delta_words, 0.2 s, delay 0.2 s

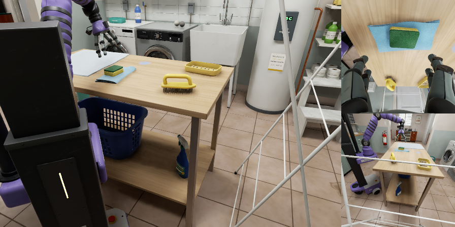R -312 283 1169, 37 92 -12, 33 0 94, 126, tips 19 -74 146, 18 74 146, -18 74 147, -18 -74 146. Camera 1257, 0 49 87, 100 0 0

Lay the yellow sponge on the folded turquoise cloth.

R left 2 up 18 near 4 tipaway 1 tipleft 4t500500500i500499500m500500500r500500500
